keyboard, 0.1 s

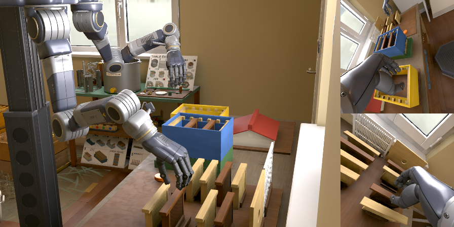R 2 462 949, 7 100 5, 94 -5 -34, 28, tips 15 25 125, 21 69 126, 4 68 126, -13 69 122, -27 71 109. L 2 363 1704, 0 100 -1, -14 1 99, 29, tips 15 -25 124, 21 -69 126, 4 -69 126, -12 -69 121, -28 -71 109. Base. Camera 605, -1 28 96, 100 2 0

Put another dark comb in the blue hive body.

R> a2 f5 s4 x1 L> x1
